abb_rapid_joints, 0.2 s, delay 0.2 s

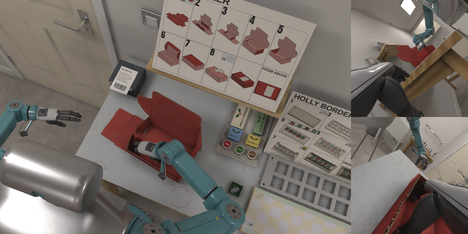R joints 50 39 -73 112 66 -54 -25, 362 -56 876, 6 1 -100, 4 100 1, 85, tips 15 -6 124, 21 98 125, 4 91 125. L joints 0 41 -4 64 133 -78 -116, 360 323 822, 29 -64 -71, -29 65 -70, 96, tips 15 13 123, 21 -106 124, 4 -106 125. Torso joints 360. Base. Camera 23 -333 2281, 35 17 -92, 44 -90 0
T_ROB_R: MoveAbsJ [50.0,39.3,-73.3,112.1,65.5,-53.7,-25.0], vmax, fine, tool0;
T_ROB_R: g_MoveTo 85.3;
T_ROB_R: Set_thumb [14.7,-6.0,124.1];
T_ROB_R: Set_index [20.7,97.6,125.3];
T_ROB_R: Set_middle [3.8,91.1,124.6];
T_ROB_L: MoveAbsJ [0.3,41.0,-4.1,63.9,132.6,-78.3,-115.7], vmax, fine, tool0;
T_ROB_L: g_MoveTo 96.0;
T_ROB_L: Set_thumb [15.0,12.6,122.6];
T_ROB_L: Set_index [21.3,-105.7,123.9];
T_ROB_L: Set_middle [3.7,-106.3,124.9];
Set_torso [360.2];
Set_base [0.0,0.0,0.0];

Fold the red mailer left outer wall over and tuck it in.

T_ROB_R: MoveAbsJ [50.0,38.2,-73.9,111.2,64.9,-54.4,-24.6], vmax, fine, tool0;
T_ROB_R: g_MoveTo 87.1;
T_ROB_R: Set_thumb [14.7,-4.2,124.7];
T_ROB_R: Set_index [21.1,97.6,125.9];
T_ROB_R: Set_middle [4.3,97.9,125.0];
T_ROB_L: MoveAbsJ [2.5,38.6,-5.3,58.8,131.3,-80.0,-118.8], vmax, fine, tool0;
T_ROB_L: Set_thumb [15.1,12.7,122.6];
T_ROB_L: Set_index [21.3,-105.8,123.9];
T_ROB_L: Set_middle [3.8,-106.4,124.9];
Set_base [0.0,-0.2,0.0];
